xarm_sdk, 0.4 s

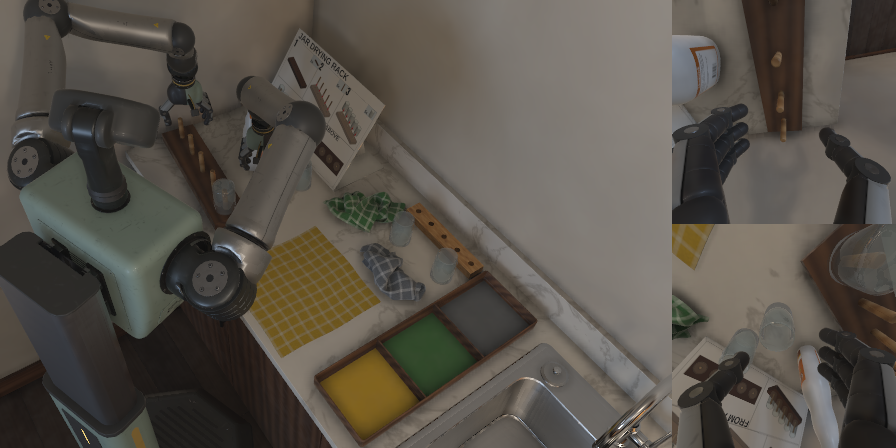R 595 84 1051, 15 9 -98, -51 86 0, 81, tips 0 -50 145, 23 48 147, 0 48 147, -23 48 147. L 556 332 1093, 9 15 -98, -84 55 0, 83, tips 0 51 145, 23 -49 147, 0 -49 147, -23 -49 147. Base. Camera -400 -730 2320, 56 32 -76, 57 -82 8
right.set_servo_cartesian([594.6, 84.0, 1050.6, -179.9, 10.0, -149.1])
right.set_gripper_position(543)
right.move_thumb(0.0, -50.0, 144.8)
right.move_index(23.0, 47.6, 146.5)
right.move_middle(0.0, 48.2, 146.8)
right.move_ring(-23.0, 47.8, 146.5)
left.set_servo_cartesian([556.2, 331.9, 1092.7, 179.7, 10.0, -123.3])
left.set_gripper_position(557)
left.move_thumb(0.0, 50.9, 144.9)
left.move_index(23.0, -48.7, 146.9)
left.move_middle(0.0, -49.5, 146.8)
left.move_ring(-23.0, -48.9, 146.9)
base.move(0.0, 0.0, 0.0)

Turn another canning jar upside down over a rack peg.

right.set_servo_cartesian([602.4, 81.8, 1023.2, -179.8, 10.6, -150.1])
right.set_gripper_position(539)
right.move_thumb(0.0, -49.6, 144.8)
right.move_index(23.0, 48.5, 146.7)
right.move_middle(0.0, 48.1, 146.9)
right.move_ring(-23.0, 48.1, 146.5)
left.set_servo_cartesian([556.4, 332.0, 1092.7, 179.7, 10.1, -123.3])
left.set_gripper_position(553)
left.move_thumb(0.0, 50.5, 144.9)
left.move_index(23.0, -49.0, 146.9)
left.move_middle(0.0, -49.2, 146.8)
left.move_ring(-23.0, -49.2, 146.9)
